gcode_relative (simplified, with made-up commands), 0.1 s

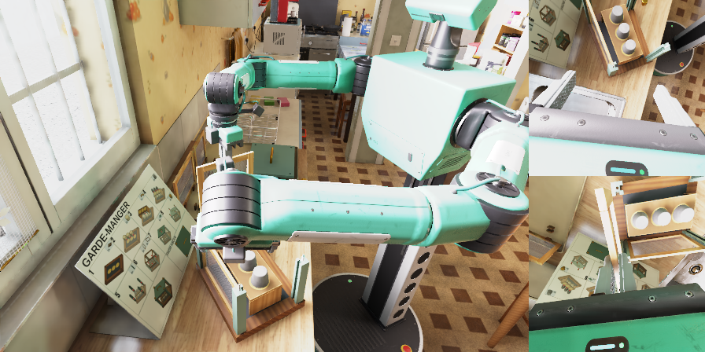R 651 -92 366, -1 -1 -100, -13 99 -1, 7. L 746 235 404, -22 -47 -85, -91 41 1, 110. Base. Camera 896 624 837, -37 -74 -56, -90 43 4

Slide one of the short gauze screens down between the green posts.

T1 G91 G1 X0.5 Y3.9 Z0.8 A0.0 B0.0 C-0.4 S0.1
